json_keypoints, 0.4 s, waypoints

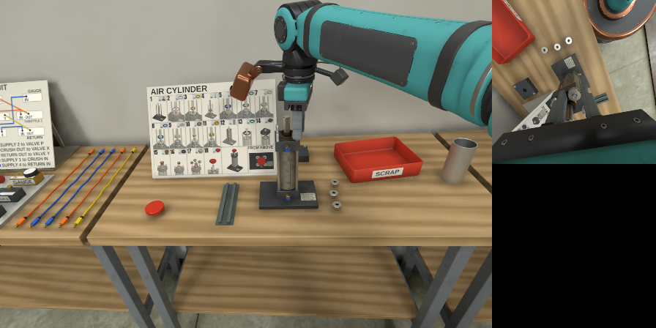R 551 118 226, 0 0 -100, -89 46 0, 28. Base. Camera -18 317 539, 83 -10 -56, -17 -98 -9
{"arm": {"points": [551.3, 118.1, 345.8, 572.3, 107.0, 225.7, 529.4, 129.2, 225.9]}, "base": [0.0, 0.0, 0.000]}

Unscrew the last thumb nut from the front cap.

{"arm": {"points": [547.5, 121.2, 345.6, 549.4, 97.4, 225.5, 546.6, 145.7, 225.6]}, "base": [-0.2, 0.4, 0.000]}
